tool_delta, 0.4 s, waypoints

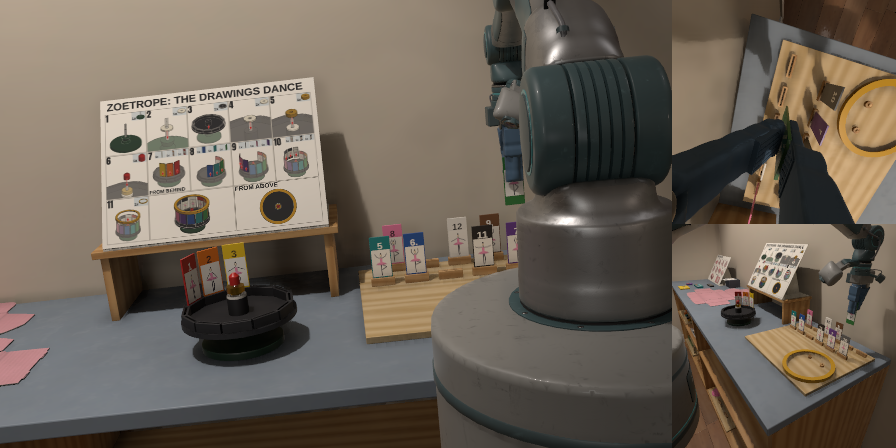R 313 292 1455, 0 100 0, -1 0 -100, 2. Base. Camera 1213, -3 23 97, 99 11 0

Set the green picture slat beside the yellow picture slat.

R367554471500500511498 B500500500
